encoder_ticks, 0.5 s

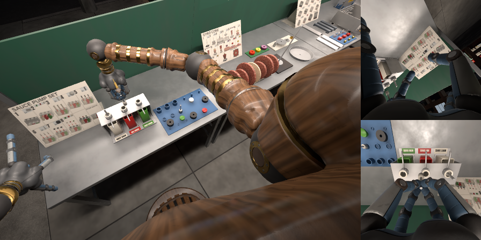R joints 18 68 -80 78 67 -95 9, 753 -10 1096, -1 -1 -100, 68 73 -1, 4, tips 0 -12 179, 13 0 179, 0 12 179, -11 0 179. L joints 100 77 -125 133 9 -46 -23, 570 440 1082, 75 2 -66, -3 100 0, 57, tips 0 39 179, 146 0 158, 0 -38 179, -145 0 158. Torso joints 544. Base. Camera 97 -29 1773, 45 -25 -86, -48 -88 0
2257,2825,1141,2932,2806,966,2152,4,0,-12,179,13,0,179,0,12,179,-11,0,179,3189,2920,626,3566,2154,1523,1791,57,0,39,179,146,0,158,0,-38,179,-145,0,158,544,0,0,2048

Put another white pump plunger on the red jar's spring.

2224,2816,1143,2891,2791,989,2145,0,0,-4,174,1,0,172,0,-2,172,1,0,172,3189,2919,626,3566,2154,1523,1791,58,0,39,179,146,0,158,0,-39,179,-146,0,158,544,0,0,2048
